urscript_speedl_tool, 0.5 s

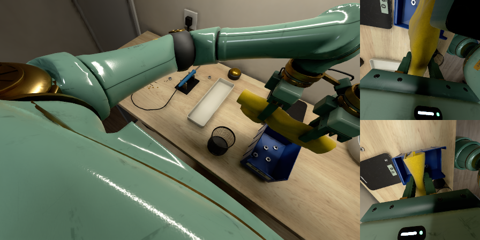R 346 346 156, -3 100 -4, -62 -5 -79, 22. L 255 344 229, -5 100 -7, -61 -9 -79, 41. Base. Head 38 60. Camera 543, 0 87 50, 100 0 0

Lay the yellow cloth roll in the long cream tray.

speedl(in_tool([0.000, 0.000, 0.000, 0.00, 0.00, 0.00]), a=5) # right
rq_move(212) # right
speedl(in_tool([-0.001, 0.000, 0.000, 0.00, 0.00, 0.00]), a=5) # left
rq_move(169) # left
set_base([0.000, -0.001, 0.111])
set_head([0.00, 0.00])
